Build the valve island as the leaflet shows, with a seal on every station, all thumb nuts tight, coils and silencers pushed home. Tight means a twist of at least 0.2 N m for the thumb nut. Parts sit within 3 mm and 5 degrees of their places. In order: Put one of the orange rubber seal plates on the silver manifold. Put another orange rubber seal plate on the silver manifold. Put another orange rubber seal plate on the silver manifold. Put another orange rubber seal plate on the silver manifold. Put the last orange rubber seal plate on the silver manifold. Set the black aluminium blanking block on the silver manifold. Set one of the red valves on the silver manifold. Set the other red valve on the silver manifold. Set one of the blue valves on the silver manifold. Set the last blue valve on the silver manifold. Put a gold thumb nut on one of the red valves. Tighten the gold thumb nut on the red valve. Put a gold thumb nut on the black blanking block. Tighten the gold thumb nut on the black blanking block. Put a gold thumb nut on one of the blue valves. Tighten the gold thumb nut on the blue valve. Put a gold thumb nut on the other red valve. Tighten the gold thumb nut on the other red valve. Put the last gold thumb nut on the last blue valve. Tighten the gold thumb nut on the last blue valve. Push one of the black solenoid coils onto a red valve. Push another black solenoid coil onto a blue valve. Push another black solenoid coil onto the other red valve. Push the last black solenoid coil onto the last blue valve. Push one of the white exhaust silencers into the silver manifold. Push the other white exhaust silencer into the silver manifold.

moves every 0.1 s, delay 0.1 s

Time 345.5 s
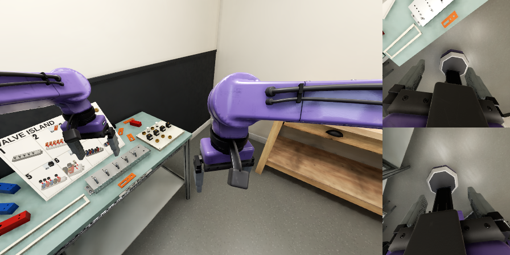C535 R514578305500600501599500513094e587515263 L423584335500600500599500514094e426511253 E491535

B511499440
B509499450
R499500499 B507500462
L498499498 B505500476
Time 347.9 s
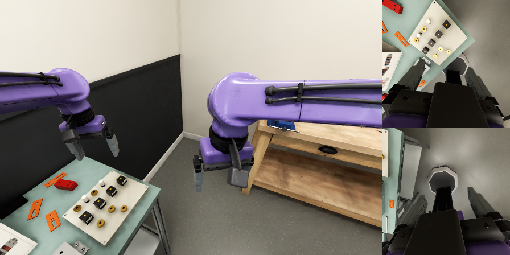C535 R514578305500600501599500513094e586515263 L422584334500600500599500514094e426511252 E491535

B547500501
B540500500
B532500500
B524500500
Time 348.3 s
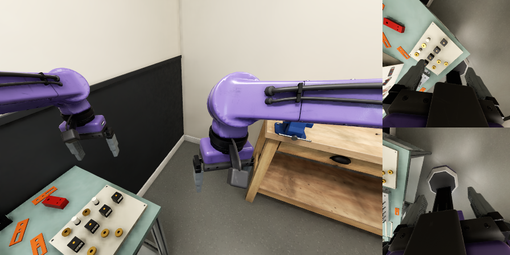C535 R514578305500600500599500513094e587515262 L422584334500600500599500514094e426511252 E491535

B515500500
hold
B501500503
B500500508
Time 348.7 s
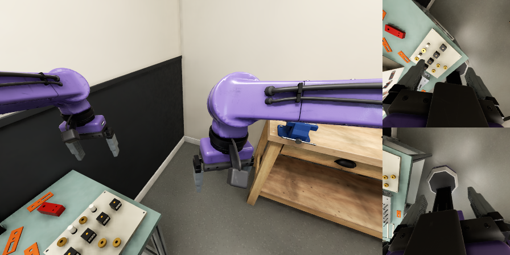C535 R514578305500600501599500513094e586515263 L422584334500600500599500514094e426511252 E491535

B501500515
B501500522
B501500530
R499500500 L499500500 B502500536
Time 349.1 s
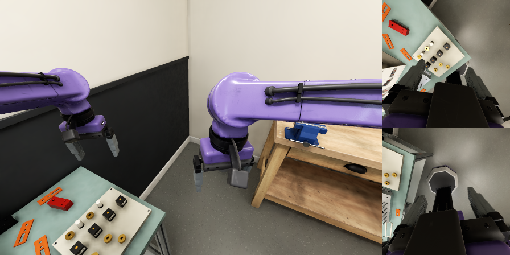C535 R514578305500600501599500513094e587515262 L422584334499600500599500514094e426511253 E491535

L499499498 B502500542
B502500548
R499500500 B502500554
B503500559
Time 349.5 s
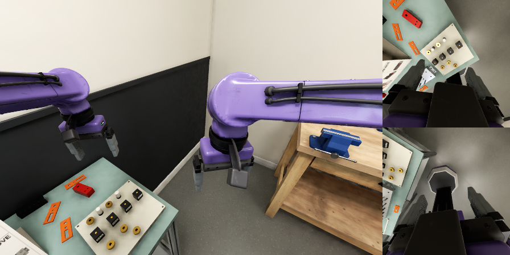C535 R514578305500600501599500513094e586515263 L422583334499600501599500514094e426511252 E491535

L499500500 B503500564
R499500500 B503500568
L499500499 B503500572
B503500576
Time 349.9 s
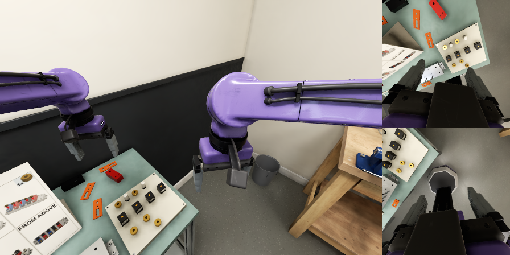C535 R514578305500600501599500513094e586515263 L422583334500600501599500514094e426511252 E491535

B503500579
B504500581
B504500584
B504500586
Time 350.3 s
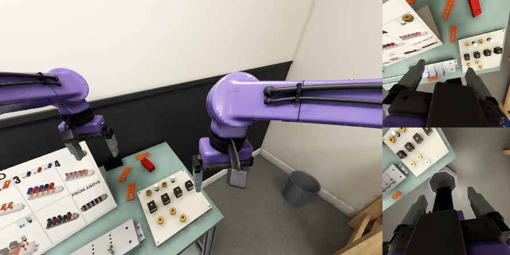C535 R514578305500600501599500513094e586515263 L422584334500600501599500514094e426511252 E491535

B504500586
B504500586
B504500587
B504500586
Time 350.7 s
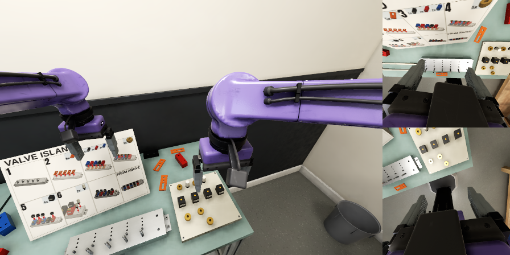C535 R514578305500600501599500513094e586515263 L422584334500600501599500514094e426511252 E491535

B504500585
B504500583
B504500581
B503500577
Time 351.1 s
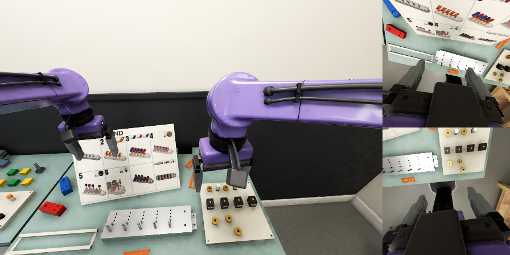C535 R514578305500600501599500513094e586515263 L422584334500600501599500514094e426511252 E491535

B503500574
B503500570
B504500566
B503500561
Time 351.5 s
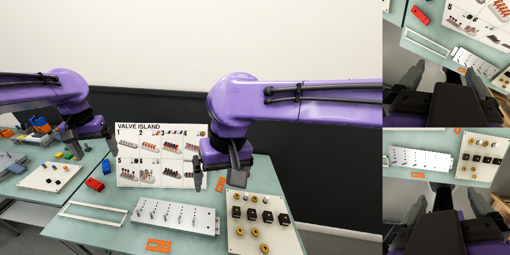C535 R514578305500600501599500513094e587515261 L422584334500600501599500514094e427511254 E491535

B503500555
B502500549
L501499500 B502500544
B502500538
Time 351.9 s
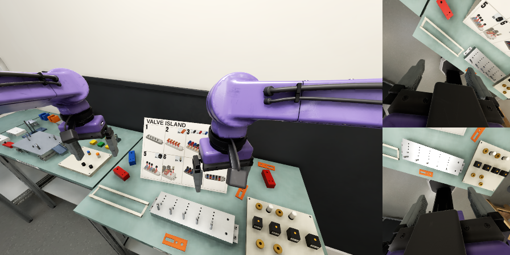C535 R514578305500600501599499513094e587515262 L422584334500600501599500514094e427511253 E491535

B502500531
B501500525
R501500500 L501500500 B501500518
L502500500 B501500511
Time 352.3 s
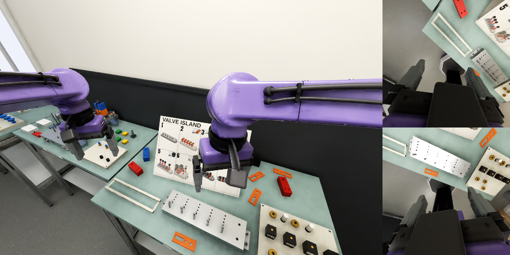C535 R514578305500600501599499513094e587515262 L422584334500600501599500514094e426511253 E491535

hold
hold
R501500500
hold
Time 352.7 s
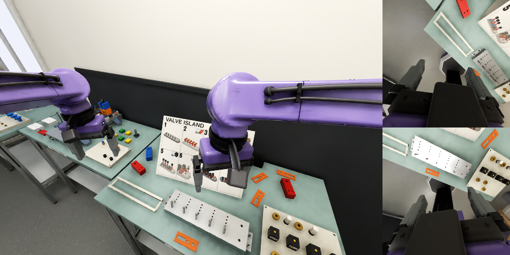C535 R514578305500600501599500513094e586515263 L422584335500600501599500514094e426511252 E491535

hold
hold
E491505
E468517
E438534
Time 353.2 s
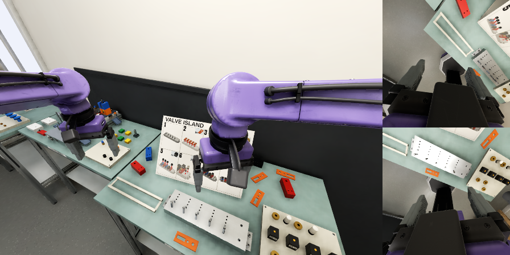C535 R513578305500600501599500514094e586515264 L422583334500600501599500514094e426511252 E491535

E415546
E412548
E431537
hold
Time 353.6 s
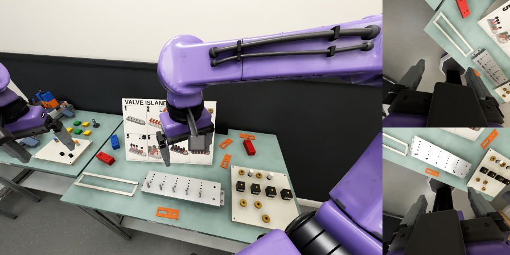C546 R486574309500600501589500546094e569511294 L390580305499600500588500547094e422507229 E471546

hold
hold
hold
hold
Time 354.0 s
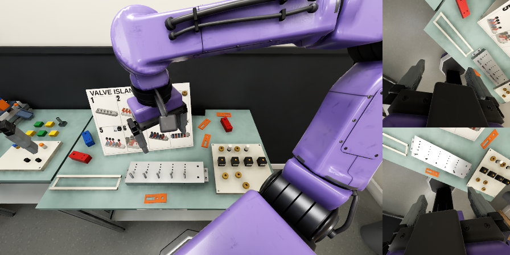C549 R479573308500600501584500554094e562510302 L384579295499600500583500555094e422506223 E466549

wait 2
R498507498500497500500e498504509
R496514496500493500493e496510519
R493525494500487500500e492517531
R491533493500483500495e488522538
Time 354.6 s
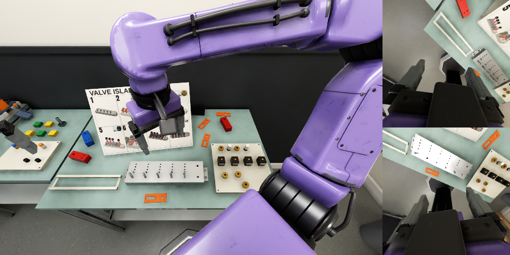C549 R478577307500600501580499560087e561512307 L384579295499600500583500555094e422506223 E466549

R489538492500480500500
R488540491500479500496
R488541489500479501500e479514523
R489541488500479501496
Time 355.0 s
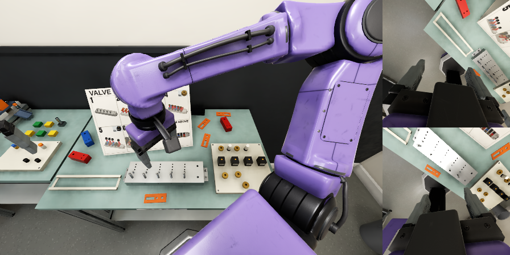C549 R474589305500600501565499576078e555518316 L384579295499600500583500555094e423506223 E466549

R489540488500479501500
R489539489500479500495
R488539489500479500500e474516516
R488540489500478500496
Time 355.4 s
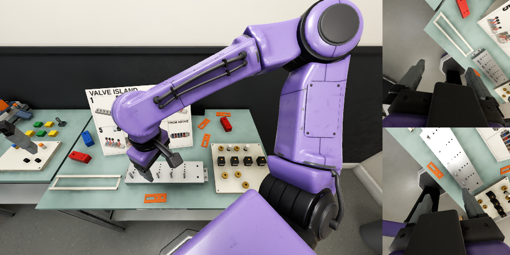C549 R470602301500600501545499589069e547522322 L384579295499600500583500555094e422506223 E466549

R488540489500479501500
R488540490500479501495
R487541490500479501500
R488541490500479501497e470522513
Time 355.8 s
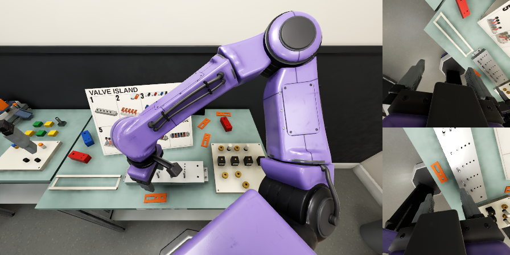C549 R466615297500600501523499597060e538527326 L384578295499600500583500555094e423506223 E466549

R489538491500481500500
R491533492500483500500
R493525494500487501500
R495518495500490501500
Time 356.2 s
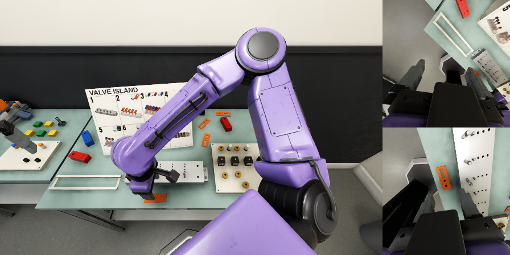C549 R462627295500600501503499600057e529534329 L384579295499600500583500555094e423506223 E466549

R497511497
R499505499500497500503
R500502500
R500500500500500500496
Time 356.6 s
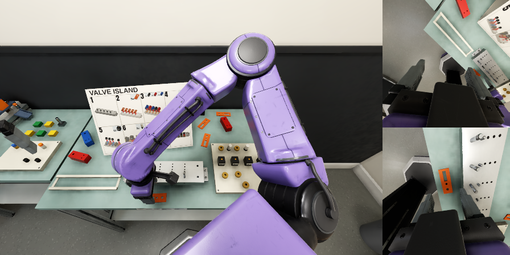C549 R461629294499600501498499600060e527535330 L384578295499600500583500555094e423506223 E466549

hold
hold
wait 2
R501505501
R502511501500500500495
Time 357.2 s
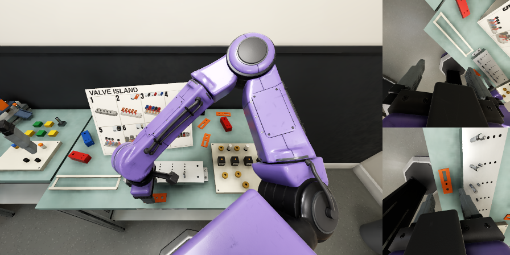C549 R461629294499600501498499600056e527535330 L384578295499600500583500555094e423506223 E466549

R502519501e494511505
R502526500
R502531500500499500500
R503532500500499500495
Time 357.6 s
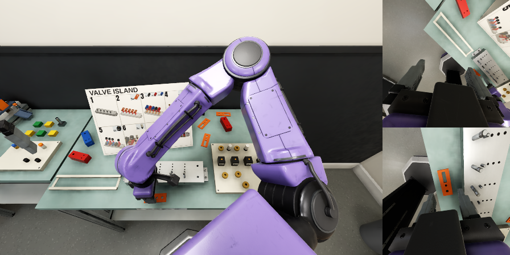C549 R462634294499600501498499600051e525538331 L384579295499600500583500555094e422506223 E466549

R503529500
R503525501e493515505
R502519501
R502514500
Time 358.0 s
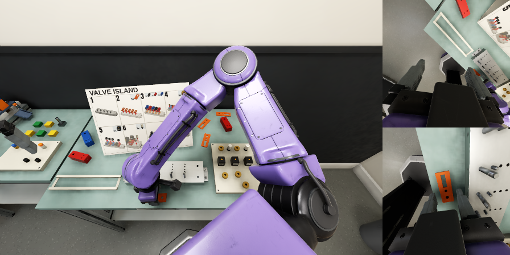C549 R463644294500600501497499600046e522542332 L384579295499600500583500555094e423506223 E466549

hold
hold
hold
hold
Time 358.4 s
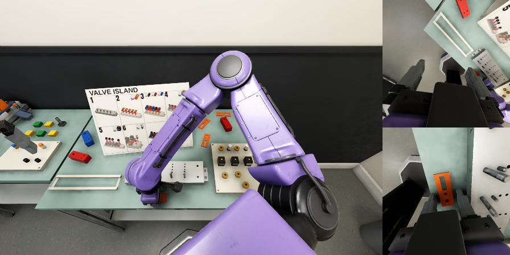C549 R463648294499600501497499600046e521545333 L384579295499600500583500555094e423506223 E466549

hold
R500502500
R500503500
R500504500
R500504501
hold
